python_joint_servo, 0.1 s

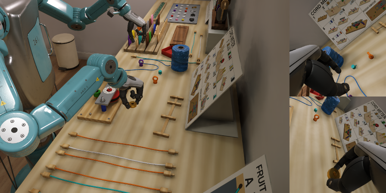R joints 28 52 -30 123 45 -70 20, 451 -230 115, 1 0 -100, 89 45 0, 12, tips 15 27 124, 16 65 125, 6 44 63. L joints 46 30 -30 109 36 -89 22, 536 180 175, 0 0 -100, -95 30 0, 17, tips 15 -25 124, 15 -69 126, 7 -44 74. Torso joints 325. Base. Camera 376 -909 643, 14 79 -59, 98 -18 -1
right.servo_j([0.487, 0.900, -0.530, 2.146, 0.792, -1.230, 0.343])
right.gripper.move(0.012)
right.move_thumb(0.015, 0.027, 0.124)
right.move_index(0.016, 0.065, 0.125)
right.move_middle(0.006, 0.044, 0.063)
left.servo_j([0.797, 0.518, -0.529, 1.897, 0.628, -1.555, 0.378])
left.gripper.move(0.017)
left.move_thumb(0.015, -0.025, 0.124)
left.move_index(0.015, -0.069, 0.126)
left.move_middle(0.007, -0.044, 0.074)
torso.move(0.325)
base.move(0.000, 0.000, 0.000)

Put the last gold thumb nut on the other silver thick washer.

right.servo_j([0.486, 0.908, -0.561, 2.215, 0.845, -1.230, 0.274])
right.gripper.move(0.000)
right.move_thumb(0.016, 0.039, 0.121)
right.move_index(0.017, 0.053, 0.122)
left.servo_j([0.797, 0.518, -0.529, 1.898, 0.627, -1.556, 0.378])
left.gripper.move(0.016)
left.move_thumb(0.016, -0.025, 0.124)
